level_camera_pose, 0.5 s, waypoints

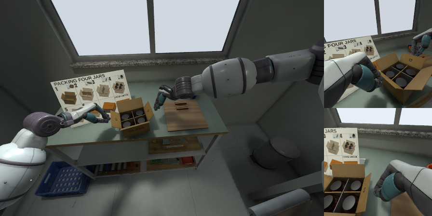R -35 514 508, -47 86 -17, -12 13 98, 0, tips 21 49 153, 25 64 155, 9 54 90. L -312 508 405, 47 87 17, -4 21 -98, 0, tips 21 -52 153, 30 -65 155, 6 -63 154. Base. Head -14 46. Camera 1498, 0 72 70, 100 0 0
R491629377453586483488513598000t500500500i500500500m500500500 L422627351547587517496521402000t500500500i500500500m500500500 B500500500 E500500

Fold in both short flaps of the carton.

R474629371453586483488513598000t500504500i501497499m500501495 L439628358546587517496521402000t502489497i499508497m500502499 E500499
